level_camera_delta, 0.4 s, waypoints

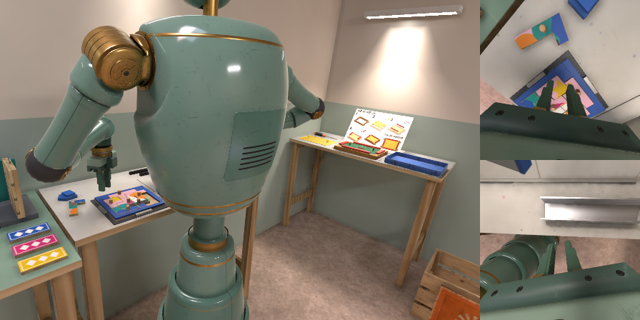R -5 445 1116, -23 97 13, 50 0 87, 20. L -456 444 923, 0 100 0, 11 0 99, 26. Base. Camera 516, 2 32 95, 100 -8 0

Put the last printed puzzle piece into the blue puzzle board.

R500500500 L417512460500447500500
